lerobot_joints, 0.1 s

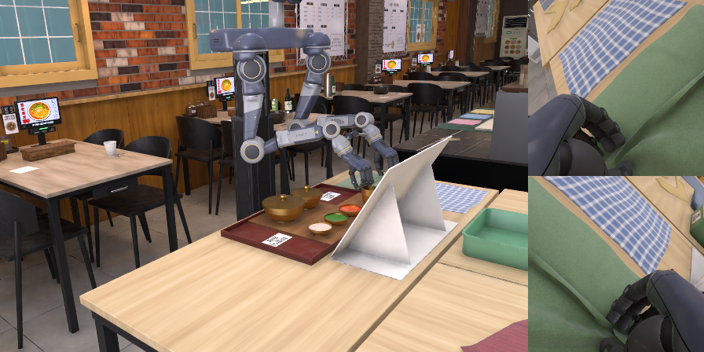R joints -43 3 6 96 -18 -66 31, 421 -7 13, 0 0 -100, 99 15 0, 16, tips 16 32 122, 21 62 124, 4 64 124, -13 61 122, -27 64 109. L joints 38 -12 -30 107 6 -61 -19, 417 188 14, 1 -1 -100, -99 13 -1, 18, tips 16 -33 123, 21 -66 124, 4 -66 124, -13 -63 121, -27 -65 109. Torso joints 634. Base. Camera 1225 -1452 547, -64 72 -28, 75 66 -4
{"right_j1.pos": -42.9, "right_j2.pos": 2.6, "right_j3.pos": 6.3, "right_j4.pos": 96.4, "right_j5.pos": -18.4, "right_j6.pos": -66.2, "right_j7.pos": 30.6, "right_grip.pos": 17, "right_thumb_x.pos": 15.8, "right_thumb_y.pos": 31.8, "right_thumb_z.pos": 122.2, "right_index_x.pos": 20.9, "right_index_y.pos": 62.1, "right_index_z.pos": 123.9, "right_middle_x.pos": 3.9, "right_middle_y.pos": 63.7, "right_middle_z.pos": 124.1, "right_ring_x.pos": -12.6, "right_ring_y.pos": 61.3, "right_ring_z.pos": 121.9, "right_little_x.pos": -27.3, "right_little_y.pos": 63.6, "right_little_z.pos": 108.8, "left_j1.pos": 37.9, "left_j2.pos": -11.8, "left_j3.pos": -29.8, "left_j4.pos": 107.0, "left_j5.pos": 6.2, "left_j6.pos": -60.8, "left_j7.pos": -19.3, "left_grip.pos": 19, "left_thumb_x.pos": 15.7, "left_thumb_y.pos": -32.6, "left_thumb_z.pos": 122.7, "left_index_x.pos": 20.7, "left_index_y.pos": -65.7, "left_index_z.pos": 124.5, "left_middle_x.pos": 4.4, "left_middle_y.pos": -66.2, "left_middle_z.pos": 124.4, "left_ring_x.pos": -12.6, "left_ring_y.pos": -63.1, "left_ring_z.pos": 121.3, "left_little_x.pos": -27.2, "left_little_y.pos": -64.7, "left_little_z.pos": 109.3, "t1.pos": 634.3, "forward.pos": 0.0, "left.pos": 0.0, "turn_left.pos": 0.0}

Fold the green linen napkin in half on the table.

{"right_j1.pos": -42.8, "right_j2.pos": 2.5, "right_j3.pos": 6.3, "right_j4.pos": 96.1, "right_j5.pos": -18.5, "right_j6.pos": -66.1, "right_j7.pos": 30.6, "right_grip.pos": 20, "right_thumb_x.pos": 15.8, "right_thumb_y.pos": 28.8, "right_thumb_z.pos": 123.2, "right_index_x.pos": 20.9, "right_index_y.pos": 61.8, "right_index_z.pos": 124.0, "right_middle_x.pos": 3.8, "right_middle_y.pos": 63.3, "right_middle_z.pos": 124.4, "right_ring_x.pos": -12.6, "right_ring_y.pos": 58.9, "right_ring_z.pos": 121.9, "right_little_x.pos": -27.5, "right_little_y.pos": 60.5, "right_little_z.pos": 108.8, "left_j1.pos": 37.9, "left_j2.pos": -11.7, "left_j3.pos": -29.8, "left_j4.pos": 106.4, "left_j5.pos": 5.9, "left_j6.pos": -61.0, "left_j7.pos": -19.2, "left_grip.pos": 23, "left_thumb_x.pos": 15.7, "left_thumb_y.pos": -29.6, "left_thumb_z.pos": 123.7, "left_index_x.pos": 20.7, "left_index_y.pos": -66.0, "left_index_z.pos": 125.1, "left_middle_x.pos": 4.3, "left_middle_y.pos": -66.0, "left_middle_z.pos": 124.4, "left_ring_x.pos": -12.6, "left_ring_y.pos": -61.6, "left_ring_z.pos": 121.3, "left_little_x.pos": -27.4, "left_little_y.pos": -63.3, "left_little_z.pos": 109.3, "t1.pos": 633.9, "forward.pos": 0.0, "left.pos": 0.1, "turn_left.pos": 0.0}
